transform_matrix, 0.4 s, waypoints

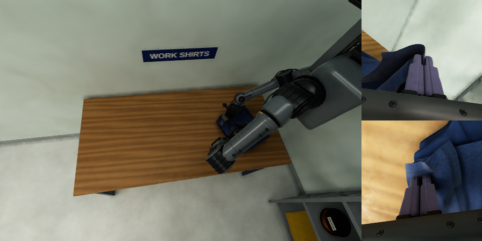R 256 132 79, 0 15 -99, -1 -99 -15, 6. L 86 121 285, 3 -100 -1, -94 -3 35, 5. Base. Camera -27 792 1271, 35 -28 -89, -50 -86 8
right matrix: 1.000 -0.011 0.003 0.256 -0.011 -0.989 0.147 0.132 0.001 -0.147 -0.989 0.079; gripper: 0.006
left matrix: 0.349 -0.937 0.026 0.086 0.002 -0.027 -1.000 0.121 0.937 0.349 -0.008 0.285; gripper: 0.005
base: 0.000 0.000 0.000

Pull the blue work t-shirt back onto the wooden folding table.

right matrix: 1.000 -0.011 0.002 0.257 -0.011 -0.989 0.147 0.121 0.001 -0.147 -0.989 0.078; gripper: 0.008
left matrix: 0.348 -0.937 0.026 0.086 0.003 -0.027 -1.000 0.121 0.937 0.348 -0.007 0.285; gripper: 0.006
